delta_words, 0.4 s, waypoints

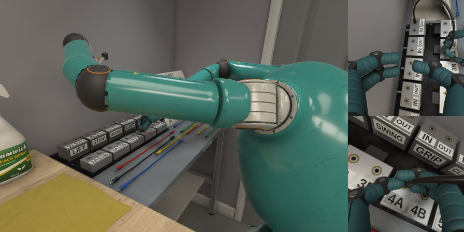R -150 350 835, -68 69 23, 5 -28 96, 0, tips 0 -10 129, 12 -4 128, -12 12 132. L -275 165 807, 12 70 71, 87 27 -41, 16, tips 0 17 130, 12 -16 131, -12 -16 131. Base. Camera 1262, 1 33 94, 100 -3 0

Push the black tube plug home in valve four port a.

R down 18 away 1 tipaway 0t500518487i500490491m500482489 L down 1 away 1 open 1t500501500i500500500m500500500 B500500500
